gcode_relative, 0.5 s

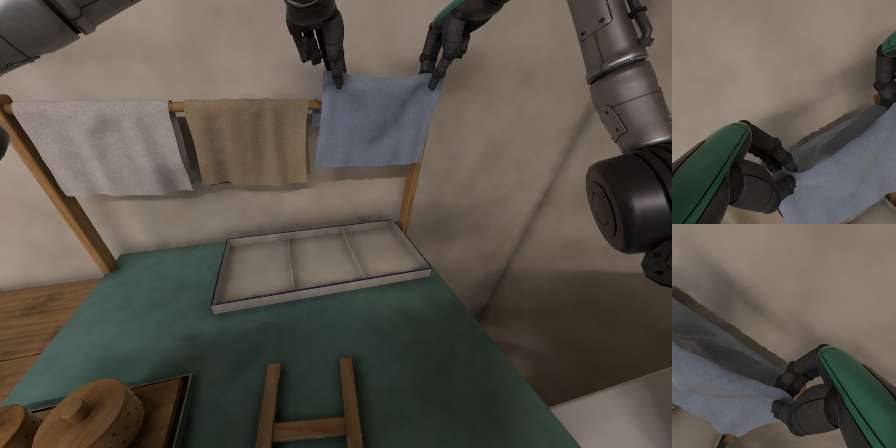R 656 -242 407, 16 6 -98, 98 13 17, 0, tips 16 41 123, 24 56 125, 6 55 125, -10 43 56, -22 42 51. L 631 -60 409, 32 -28 -91, -95 -2 -33, 0, tips 15 -42 122, 24 -54 124, 5 -54 124, -10 -43 56, -22 -42 51. Base. Head -6 26. Camera 149 -9 424, 83 -9 -54, -10 -100 1

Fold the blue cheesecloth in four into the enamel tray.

T1 G91 G1 X-73.2 Y0.1 Z-5.2 A-1.0 B4.8 C0.0 S0.0
T2 G91 G1 X-72.4 Y-1.4 Z-6.3 A-1.1 B6.4 C-1.2 S0.0
